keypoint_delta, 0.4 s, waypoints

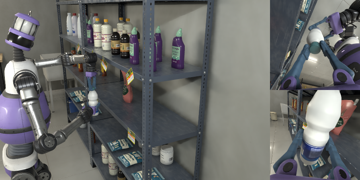R -299 660 1670, 12 0 99, 99 0 -12, 64. L -298 536 1673, 0 100 0, -35 0 -94, 29. Camera 729, 0 31 95, 100 1 0

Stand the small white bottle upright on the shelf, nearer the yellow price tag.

R501499500506500497487500502 L499500500488499471512499528
